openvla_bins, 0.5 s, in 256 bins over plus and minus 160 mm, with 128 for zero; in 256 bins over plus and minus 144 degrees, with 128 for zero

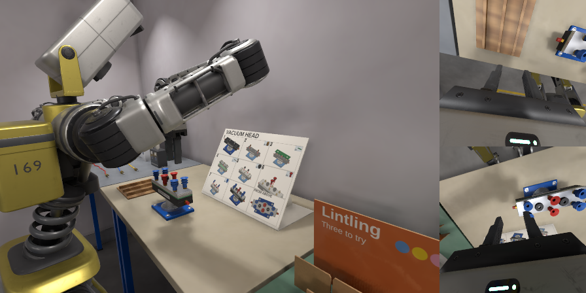R -142 36 768, 5 98 20, -59 -14 79, 44. L -399 30 1044, 5 98 20, 60 13 -79, 44. Base. Camera 405, -5 -98 -20

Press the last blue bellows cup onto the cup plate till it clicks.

135 127 110 128 128 128 102 128 128 128 128 128 128 102 128 128 128
